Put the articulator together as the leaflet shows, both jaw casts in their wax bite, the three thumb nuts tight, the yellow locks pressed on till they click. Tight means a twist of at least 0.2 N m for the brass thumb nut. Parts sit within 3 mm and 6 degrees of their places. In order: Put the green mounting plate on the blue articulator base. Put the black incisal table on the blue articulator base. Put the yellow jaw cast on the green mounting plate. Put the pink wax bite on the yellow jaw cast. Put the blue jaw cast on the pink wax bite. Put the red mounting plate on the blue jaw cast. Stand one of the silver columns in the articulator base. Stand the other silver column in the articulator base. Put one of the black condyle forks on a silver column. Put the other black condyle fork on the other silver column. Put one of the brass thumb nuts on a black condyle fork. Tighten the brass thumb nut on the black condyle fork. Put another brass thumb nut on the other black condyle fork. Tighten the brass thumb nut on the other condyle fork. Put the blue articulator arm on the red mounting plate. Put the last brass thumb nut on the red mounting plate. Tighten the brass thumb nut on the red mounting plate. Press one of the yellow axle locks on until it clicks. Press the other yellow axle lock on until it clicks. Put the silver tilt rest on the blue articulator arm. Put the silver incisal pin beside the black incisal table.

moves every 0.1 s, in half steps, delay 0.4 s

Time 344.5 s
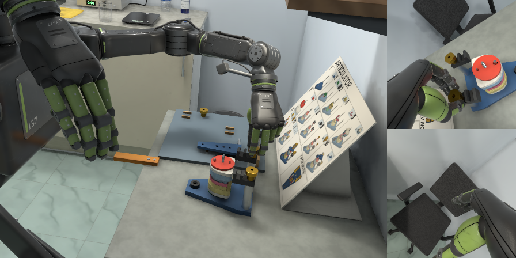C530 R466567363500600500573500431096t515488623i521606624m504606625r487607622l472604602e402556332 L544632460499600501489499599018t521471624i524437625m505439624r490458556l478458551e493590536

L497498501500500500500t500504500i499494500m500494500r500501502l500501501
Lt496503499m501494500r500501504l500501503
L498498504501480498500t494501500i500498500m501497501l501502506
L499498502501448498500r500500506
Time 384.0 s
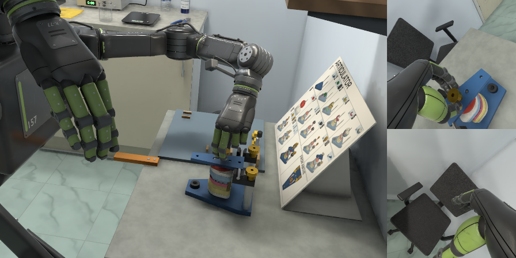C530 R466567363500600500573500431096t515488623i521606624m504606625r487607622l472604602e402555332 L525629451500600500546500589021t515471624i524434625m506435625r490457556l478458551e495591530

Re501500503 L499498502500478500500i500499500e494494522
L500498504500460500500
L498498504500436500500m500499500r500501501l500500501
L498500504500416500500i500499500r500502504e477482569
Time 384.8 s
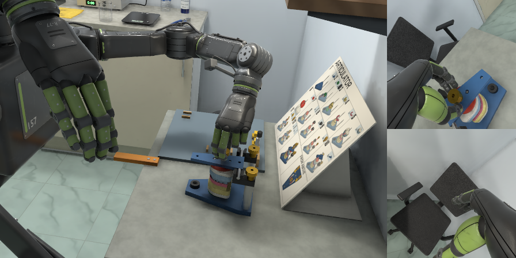C530 R466567363500600500573500431096t515488623i521606624m504606625r487607622l472604602e401555332 L525629451500600500533500595028t515475624i524432625m506432625r490457556l478458551e494590533

L498498499498420499500r500500502l501501503
L497498501498416499500r500500502e506496487
L499498502500412500500
L500498500500408500500r500501501l500500501
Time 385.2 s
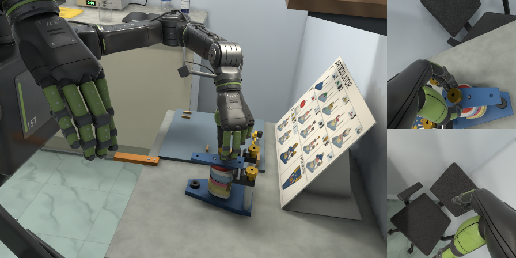C530 R466567363500600500573500431096t515488623i521606624m504606625r487607622l472604602e401555332 L525629452500600500467500594029t515475624i524431625m506431625r490459562l478460556e489584544

L498498499500404500500
L497498501500402500500m500499500e521478423
L497498501500402500500e516468415
L497496501500402500500
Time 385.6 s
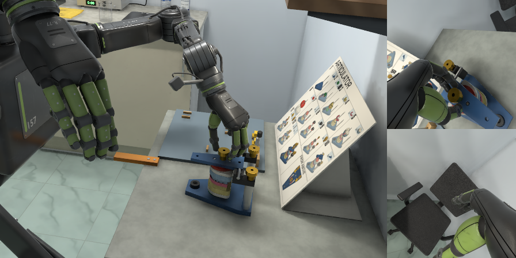C530 R466567363500600500573500431096t515488623i521606624m504606625r487607622l472604602e401555332 L525629451500600500418500557030t515475624i524431625m506431625r490459565l479461558e490581541

L497496501502404501500e505466405
L496500503501404503500e491440403
L496496503502406501500e484444408
L496494503500424500500
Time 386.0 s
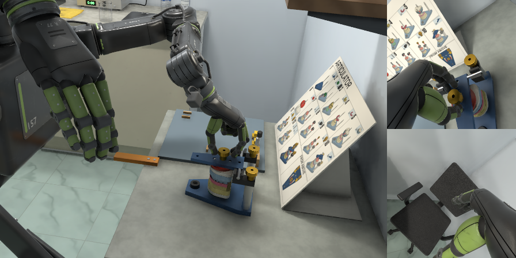C530 R466567363500600500573500431096t515488623i521606624m504606625r487607622l472604602e401555332 L525629451500600498401500487030t515476624i524431625m506431625r490460566l479461559e494576525

L497496501500448500500t500495500i500504500m500505500e494492453
L498500504500470500500
L498498504500484500500t500495500i500505500m500505500
L498498504t500499500i499500500m499500500
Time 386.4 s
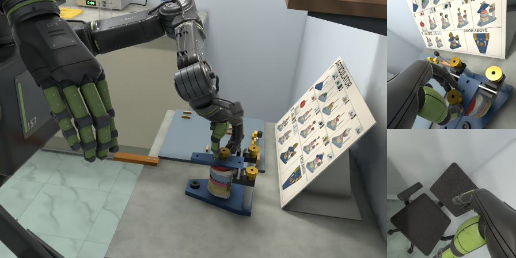C530 R466567363500600500573500431096t515488623i521606624m504606625r487607622l472604602e401555332 L525629451500600499435500424030t515476624i524431625m506430625r490460566l479461559e493566506

Lt501493498i499502499m500502499r500500499
Lt501488497i499504499m500504498r500500497l501499498
Lt501485496i500506499m500506498
L498498504500502500500t501487496r500500497l501500497
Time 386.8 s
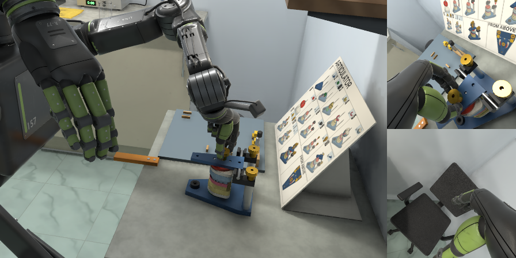C530 R466567363500600500573500431096t515488623i521606624m504606625r487607622l472604602e402555332 L525629451501600499458500409024t515473625i524435625m506435625r490460566l479461559e492565499

L500498504500516500500t501486496i499507498m500507498r500500497l500500498
L500498504500536500500l500500498
L500500504500562500500m500506498r500500497l500500498e497484543
L500500504500586500500
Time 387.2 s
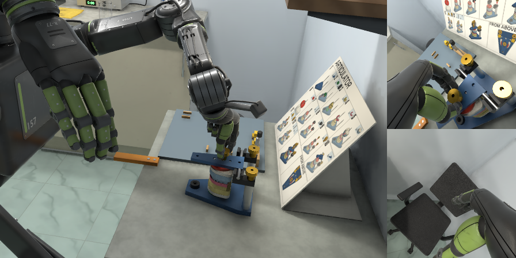C530 R466567363500600500573500431096t515488623i521606624m504606625r487607622l472604602e401555332 L525629451500600499458500409021t515471624i523435625m506435625r490460563l479461558e492565499

L500498504500596500500r500499497l500499498
L501500503500598500500e493496585
L501500503500598500500
L500500504500598500500r500499499l500499498e488514592
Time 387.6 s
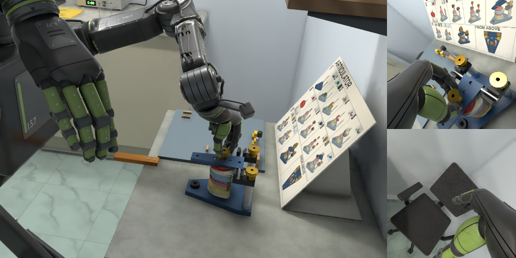C530 R466567363500600500573500431096t515488623i521606624m504606625r487607622l472604602e402555332 L525629451500600500435500424021t515471624i523436625m506436625r490460560l479461555e492563505

L501500503498598499500
L501500503498598499500
L501500503500590500500r499499499l500499499e484520561
L501500503500582500500e488514541
